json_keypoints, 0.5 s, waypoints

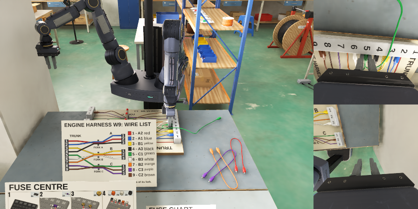R 303 -505 331, 0 0 -100, 26 -97 0, 23. L 315 214 51, 0 0 -100, 97 26 0, 11. Base. Camera 1430 422 878, -83 -21 -52, -25 97 0
{"right": {"points": [302.7, -505.3, 450.6, 297.5, -483.8, 330.7, 308.9, -525.8, 330.6]}, "left": {"points": [315.1, 213.2, 171.3, 330.3, 217.7, 51.3, 299.9, 209.5, 51.3]}, "base": [0.0, 0.0, 0.000]}

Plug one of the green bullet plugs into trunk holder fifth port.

{"right": {"points": [302.9, -505.3, 450.6, 297.6, -483.8, 330.7, 309.0, -525.8, 330.5]}, "left": {"points": [315.9, 212.9, 171.1, 337.5, 219.2, 51.1, 294.2, 207.4, 51.1]}, "base": [0.0, -0.2, 0.000]}
